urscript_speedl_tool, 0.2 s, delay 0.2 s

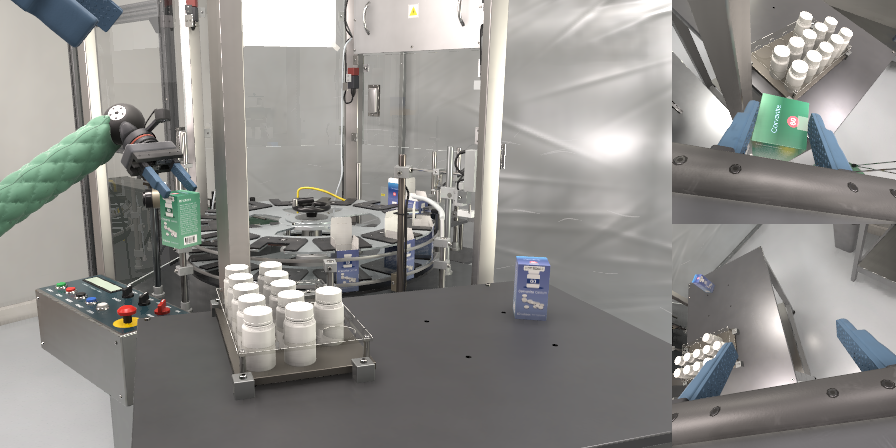R -161 -46 423, 71 66 24, 19 15 -97, 110. L -316 199 1224, 64 58 -50, -61 0 -79, 54. Camera 422, 0 22 98, 100 0 0

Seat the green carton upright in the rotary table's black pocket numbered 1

speedl(in_tool([0.000, 0.000, 0.000, 0.00, 0.00, 0.00]), a=5) # right
rq_move(0) # right
speedl(in_tool([-0.074, -0.190, -0.098, 0.54, 0.03, -0.34]), a=5) # left
rq_move(139) # left
